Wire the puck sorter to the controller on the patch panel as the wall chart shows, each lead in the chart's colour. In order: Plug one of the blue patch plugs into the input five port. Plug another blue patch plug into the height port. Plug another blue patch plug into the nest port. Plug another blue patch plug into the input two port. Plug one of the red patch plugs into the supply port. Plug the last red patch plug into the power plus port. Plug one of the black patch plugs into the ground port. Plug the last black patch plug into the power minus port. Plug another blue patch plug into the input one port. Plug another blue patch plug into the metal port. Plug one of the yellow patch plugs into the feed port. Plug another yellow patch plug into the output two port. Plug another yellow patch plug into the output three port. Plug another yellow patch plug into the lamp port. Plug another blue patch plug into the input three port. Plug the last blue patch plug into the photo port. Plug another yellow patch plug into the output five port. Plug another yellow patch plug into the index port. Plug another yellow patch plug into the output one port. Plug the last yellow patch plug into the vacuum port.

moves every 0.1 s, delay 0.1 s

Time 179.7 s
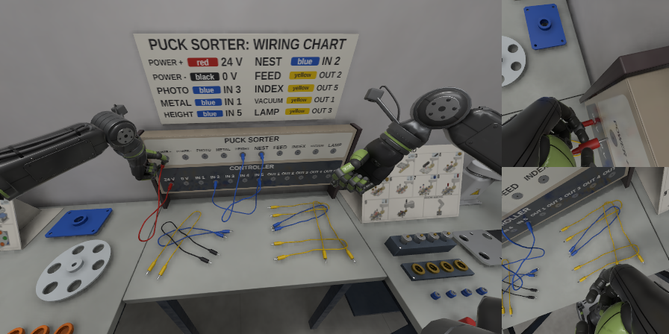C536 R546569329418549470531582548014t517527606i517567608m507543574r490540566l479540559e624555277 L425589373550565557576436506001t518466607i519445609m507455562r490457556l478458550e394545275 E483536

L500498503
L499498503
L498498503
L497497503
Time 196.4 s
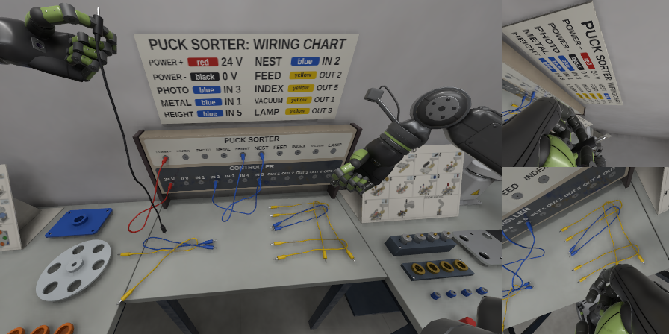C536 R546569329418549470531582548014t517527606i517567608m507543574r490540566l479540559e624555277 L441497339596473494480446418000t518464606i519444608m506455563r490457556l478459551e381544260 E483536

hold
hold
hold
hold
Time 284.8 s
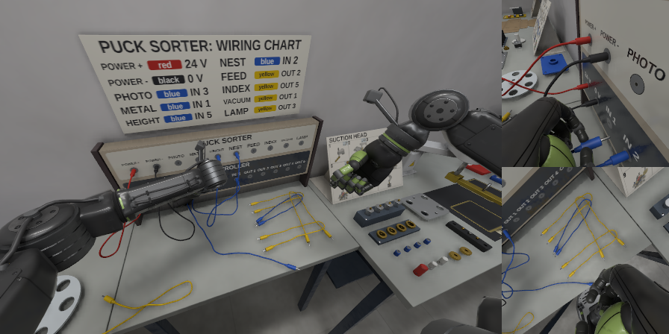C536 R546570329418549470531582548014t517527606i517567608m507543574r490540566l479540559e624555277 L440613362486583553596498528001t517465606i519444609m507455562r490457556l478458551e418568290 E483536

L480516502498499501500t502485492i503515490
L484511501499499501500t501490495i502511493
L490508500t501491496i502510494
L495503499
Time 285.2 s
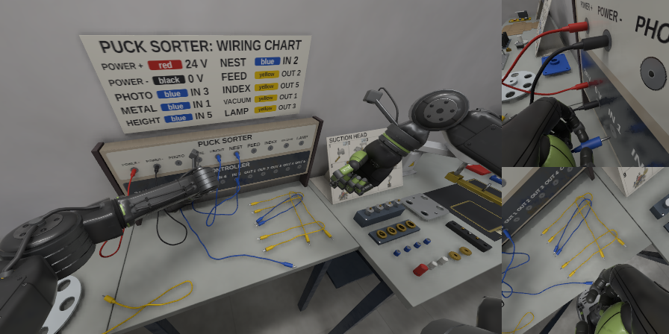C536 R546570329418549470531582548014t517527606i517567608m507543574r490540566l479540559e624555277 L432621363484585550595500530001t517465607i520444609m507455562r490457556l478458551e417570289 E483536

hold
hold
hold
hold
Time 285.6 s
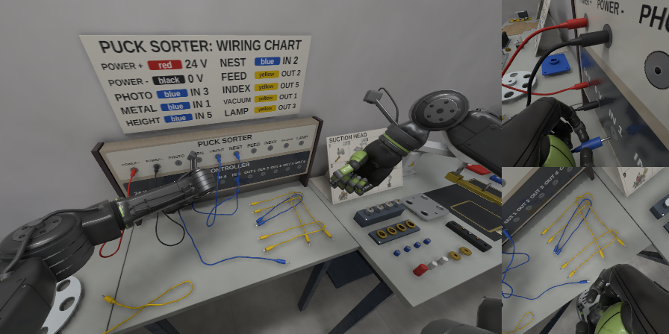C536 R546570329418549470531582548014t517527606i517567608m507543574r490540566l479540559e624555277 L432621363484585551595500530001t517465607i519445609m507455562r490457556l478458551e416571289 E483536

L497499498
L495500499
L495500501
L496499502
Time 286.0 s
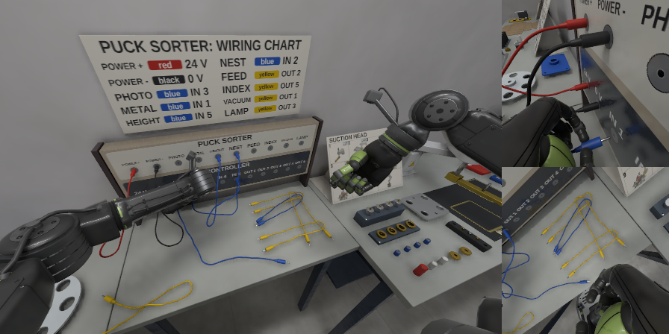C536 R546570329418549470531582548014t517527606i517567608m507543574r490540566l479540559e624555277 L431621364484585551595500530001t517465607i519444609m507455562r490457556l478458551e416571289 E483536

L498498503
L498498504
L499497503500497500500
L500495502500495500500
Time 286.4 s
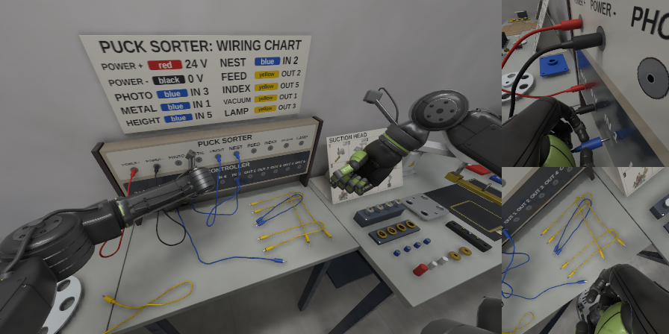C536 R546570329418549470531582548014t517527606i517567608m507543574r490540566l479540559e624555277 L430621365483585550595500531001t516465607i519444609m507455562r490457556l478458551e417571290 E483536

L500494502500496500500t502489494i501511493
L500494503501497500500t503487493i502513491
L500496502501498500500t503485492i503515490
L499497501t503483491i503516489
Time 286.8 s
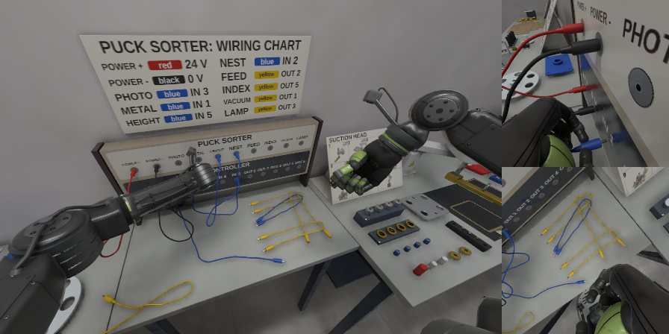C536 R546570329418549470531582548014t517527606i517567608m507543574r490540566l479540559e624555277 L430619367480585549593500536001t516465607i518444609m507455562r490457556l478458551e420570291 E483536

Lt503482490i504518488
Lt503481489i504518487
hold
hold
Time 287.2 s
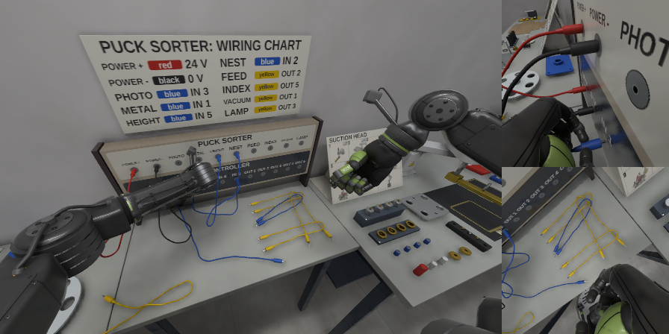C536 R546570329418549470531582548014t517527606i517567608m507543574r490540566l479540559e624555277 L430619367480585549593500536001t516465607i519444609m507455562r490457556l478458551e420570291 E483536

hold
hold
hold
L498498503
L497498506
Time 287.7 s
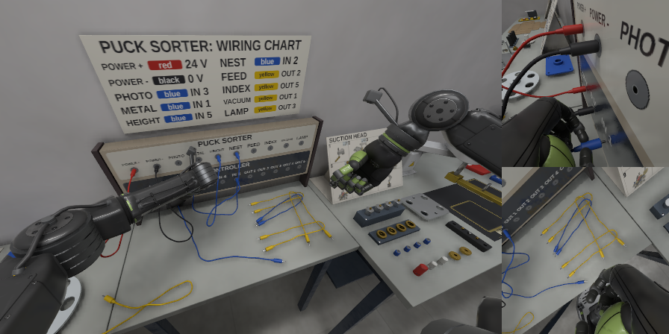C536 R546570329418549470531582548014t517527606i517567608m507543574r490540566l479540559e624555277 L430619367480585549593500536001t516465607i519444609m507455562r490457556l478458551e421570291 E483536

L497497507
L496497508
L495499508
L496501506500501500500
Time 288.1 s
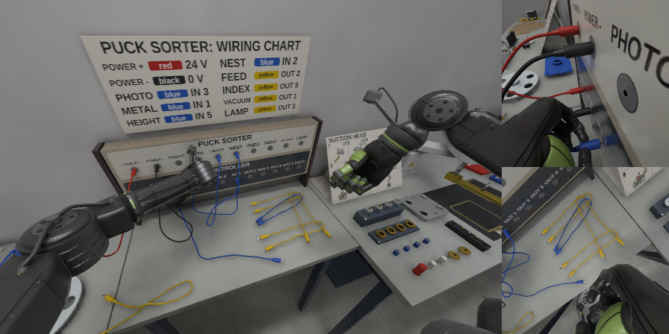C536 R546570330418549470531582549014t517527606i517567608m507543574r490540566l479540559e624555278 L429619369481585549593500536001t515465606i518444610m507455562r490457556l478458551e422570292 E483536

L497500506
L498499507
L497498507
L496497507
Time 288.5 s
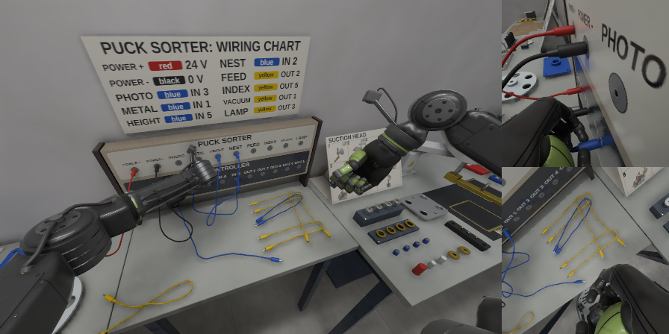C536 R545570330418549470531582549014t517527606i517567608m507543574r490540566l479540559e624555279 L429619370481585549593501536000t514464606i518444610m507455562r490457556l478458551e423570293 E483536

L496498507
L497499505
L498499501
L499499497
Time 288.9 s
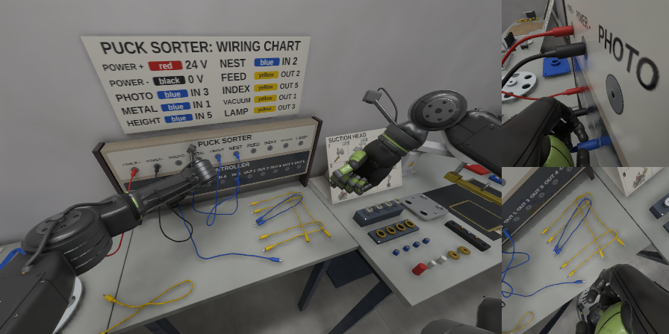C536 R546570330418549470531582549014t517527606i517567608m507543574r490540566l479540559e624555278 L429619370481585549593501536000t513464606i518444610m507455562r490457556l478458551e423570292 E483536

L500499497
hold
hold
hold
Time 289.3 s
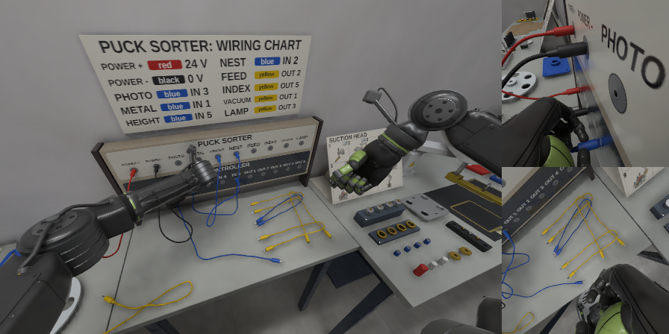C536 R546570329418549470531582548014t517527606i517567608m507543574r490540566l479540559e624555277 L430619369481585549593501536000t514465606i519444610m507455562r490457556l478458551e422570291 E483536

L499499499t505486492i503516489
L499499500t504490496i502511493
Lt503493497i501508495
L499499501t501498499i500503498
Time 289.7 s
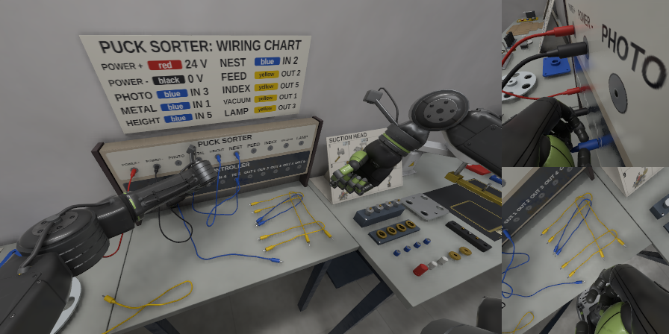C536 R546570329418549470531582548014t517527606i517567608m507543574r490540566l479540559e624555277 L429619369481585549593501535000t514465606i519444610m507455562r490457556l478458551e422570291 E483536

Lt500501500i500499500
L499499500t500503500i500497500
Lt500505500i500495500
Lt501511500i499487498m500501505r500502504l501502504
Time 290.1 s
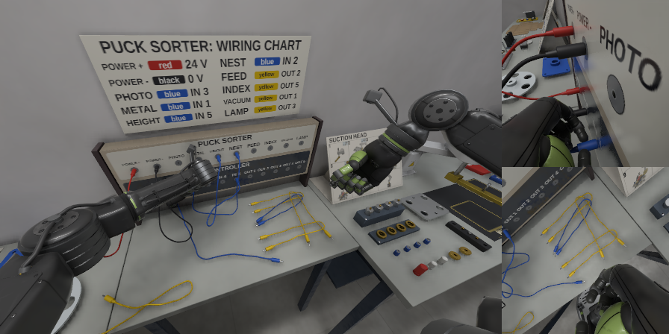C536 R546570329418549470531582548014t517527606i517567608m507543574r490540566l479540559e624555277 L429619370481585549594501535005t514468606i518441610m507455562r490457556l478458551e422570291 E483536

Lt502507502i499490498m500502507r500501504l500501503
Lt503503501i499495499m499501508r500502507l501502506
L499498498t502499500m499500506r500500504
L499496497i500501500m500500505r500500504l500500503
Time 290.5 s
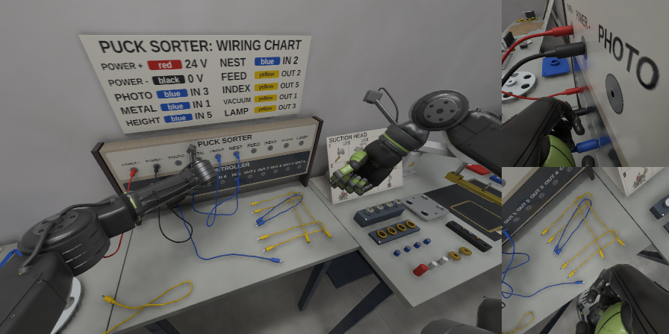C536 R546570329418549470531582548014t517527606i517567608m507543574r490540566l479540559e624555277 L429619369481585549594501535015t516474607i517432608m506456571r490459562l479461556e422570291 E483536

L501493496t501501499m500500503r500500502l500500502
L505488493m500500502r500500502l500500502
L511482490i500499500
L517476487r500500501
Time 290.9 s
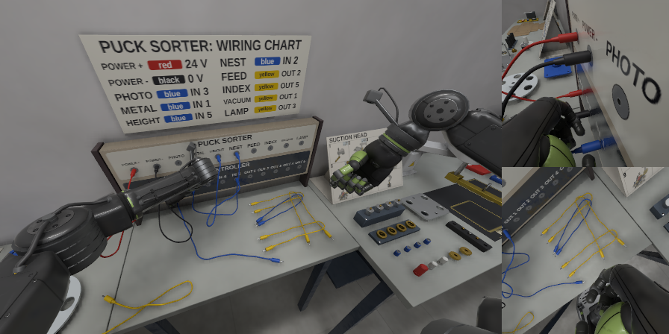C536 R546570329418549470531582548014t517527606i517567608m507543574r490540566l479540559e624555277 L432615367481585549593500535015t517475606i517432608m506456574r490459565l478461559e421568291 E483536

L521471486r500501501l501500501
L522467486e507483504
L522464486r500501501e509472505
L520462486e507460502
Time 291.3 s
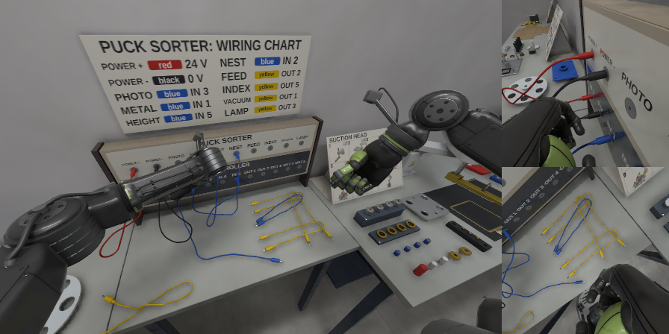C536 R546570329418549470531582548014t517527606i517567608m507543574r490540566l479540559e624555277 L441601362481585549594500535016t517475606i517431608m506456574r490460566l479461560e423561292 E483536

L519461484500501500500e507453500
L518458482500505500500e503453496
L516453481500510499500e496453491
L513447480499516499500e492446484
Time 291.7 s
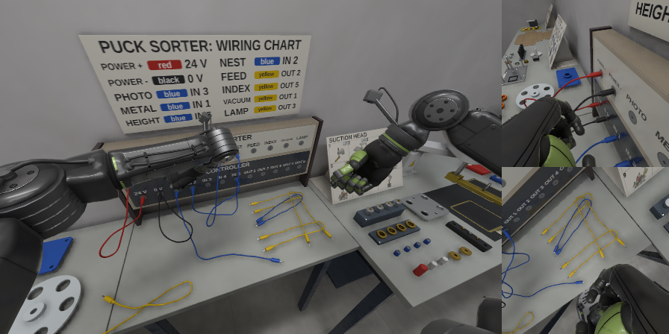C536 R546570329418549470531582548014t517527606i517567608m507543574r490540566l479540559e624555277 L450583355485584551596500528016t517475606i517431608m506456574r490460566l479461560e423540291 E483536

L512442479499521500500e489438475
L513445477500526500500e484448472
L517453477500528500500e480466474
L526471480499531500500e483484483
